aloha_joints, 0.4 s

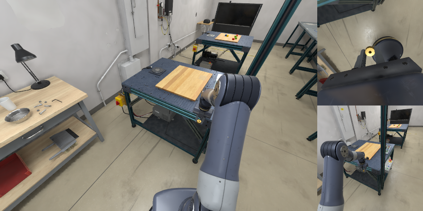R joints 14 47 76 1 57 -165, 557 -119 137, 0 1 -100, -49 -87 -1, 27. Torso joints 565. Base. Head 0 43. Camera 25 154 776, 73 0 -68, 0 -100 0
[0.243, 0.823, 1.327, 0.015, 0.998, -2.881, 0.24, 0.565, 0.000, 0.000, 0.000, 0.001, 0.749]

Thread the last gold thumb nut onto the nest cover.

[0.243, 0.822, 1.328, 0.015, 0.998, -2.882, 0.00, 0.565, -0.100, -0.065, 0.121, 0.001, 0.750]
